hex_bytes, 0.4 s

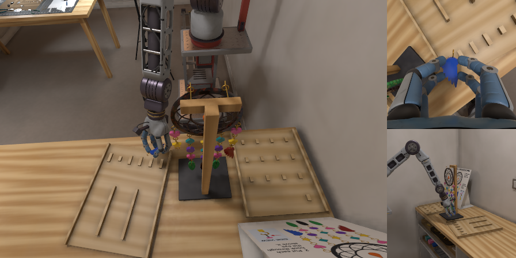R -159 650 342, -14 92 -38, -77 14 62, 20, tips 19 -17 146, 18 19 146, -18 19 146, -18 -21 146. Base. Camera 1551, -2 83 56, 100 2 0

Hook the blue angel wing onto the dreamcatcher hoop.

7BE7D87568819D9579F42800800800800800800800800800800800800800800800
